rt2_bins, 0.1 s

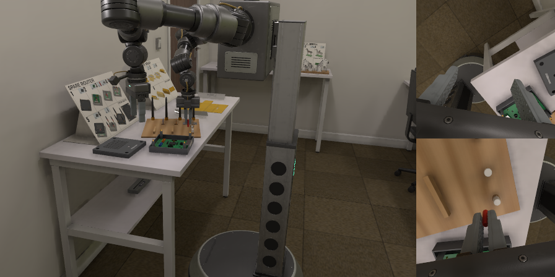R 353 -143 76, -1 0 -100, -97 -26 1, 9. L 371 350 237, 1 0 -100, 70 -71 0, 80. Base. Camera -196 1456 596, 25 -91 -34, -96 -28 2

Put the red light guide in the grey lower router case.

0 124 149 128 130 129 124 255 128 128 128 128 128 128 70 128 128 128
